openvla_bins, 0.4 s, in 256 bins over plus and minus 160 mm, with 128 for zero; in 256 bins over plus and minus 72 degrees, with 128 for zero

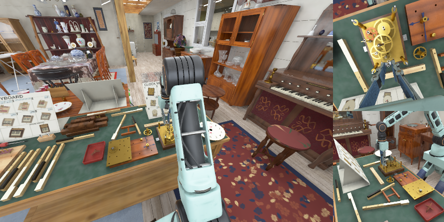R 0 64 783, 1 81 58, -95 18 -25, 20. Base. Camera 603, 0 -81 -58

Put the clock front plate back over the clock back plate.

128 127 127 128 128 128 41 128 128 128
